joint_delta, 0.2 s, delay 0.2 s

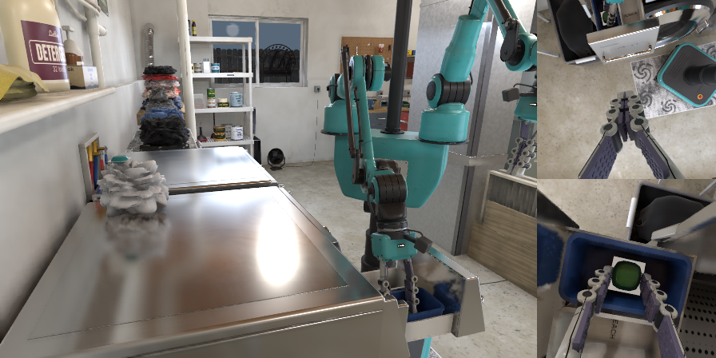R joints -27 81 138 6 73 -19, 683 186 897, 22 22 -95, 71 -71 -1, 43. L joints 31 20 135 15 86 -77, 467 367 1181, 18 -18 -97, -71 -71 0, 0. Torso joints 380. Camera 1401 271 1385, -83 -48 -28, -50 87 0

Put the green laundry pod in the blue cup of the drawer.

R500505501500500500496
